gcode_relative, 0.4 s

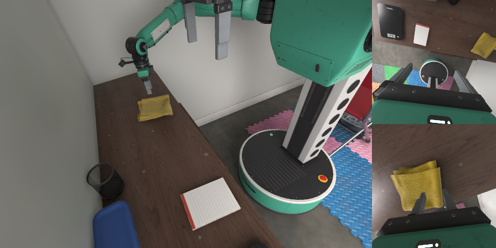R 693 -371 887, 1 3 -100, -27 -96 -3, 43. L 613 96 1213, 1 2 -100, 0 -100 -1, 110. Camera 782 423 1342, -22 -70 -68, -91 40 -12

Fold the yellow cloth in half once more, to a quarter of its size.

T1 G91 G1 X-11.5 Y6.2 Z-48.3 A4.3 B-1.4 C-1.2 S64.2
T2 G91 G1 X0.0 Y-0.3 Z0.0
